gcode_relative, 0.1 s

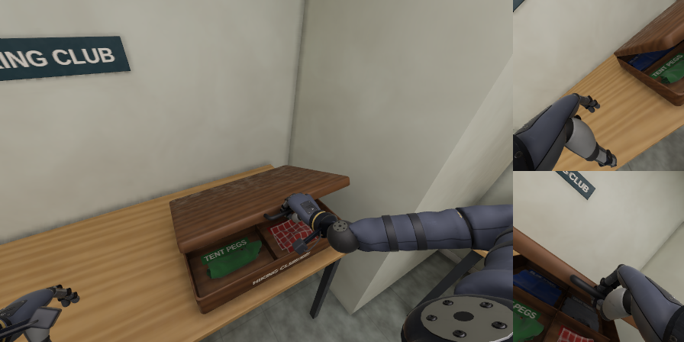R 506 -349 322, 57 0 -82, 82 -1 57, 0, tips 16 42 123, 23 52 126, 5 45 122, -10 43 56, -22 42 51. L 462 225 322, -1 -5 -100, -100 8 0, 90, tips 15 6 124, 24 -99 125, 6 -99 125, -10 -40 66, -21 -39 60. Base. Head -28 35. Camera 133 -42 821, 72 -38 -58, -47 -88 0

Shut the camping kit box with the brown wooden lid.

T1 G91 G1 X-4.6 Y0.5 Z-12.6 A0.0 B-0.5 C0.0 S0.0
T2 G91 G1 X0.0 Y0.0 Z0.0 A0.0 B0.0 C0.0 S89.9
